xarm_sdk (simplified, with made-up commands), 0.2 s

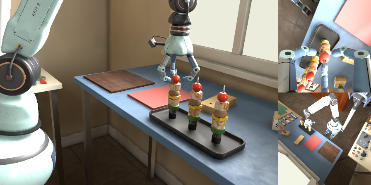R 434 -133 147, -1 0 -100, 98 18 -1, 44, tips 0 -32 133, 25 14 133, -26 15 133. Base. Camera -32 -816 405, 41 84 -35, 90 -43 3
arm.set_servo_cartesian([434.4, -133.4, 147.1, -179.6, 0.2, 100.1])
arm.set_gripper_position(266)
arm.move_thumb(0.0, -31.7, 133.4)
arm.move_index(25.5, 14.3, 132.6)
arm.move_middle(-25.8, 14.6, 132.7)
base.move(0.0, 0.0, 0.0)

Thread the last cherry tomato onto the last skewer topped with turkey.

arm.set_servo_cartesian([434.5, -133.1, 147.4, -179.6, 0.2, 100.1])
arm.set_gripper_position(296)
arm.move_thumb(0.0, -33.3, 133.8)
arm.move_index(28.3, 16.0, 133.6)
arm.move_middle(-28.2, 16.4, 133.1)
